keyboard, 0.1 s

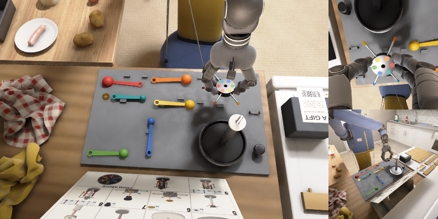R 156 608 321, 5 98 -17, -96 9 26, 45, tips 0 -36 176, 15 28 178, -15 35 178. Base. Camera 1555, -5 92 38, 100 5 0

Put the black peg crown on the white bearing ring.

> a4 r27 s5 k1 e1 l3 x15
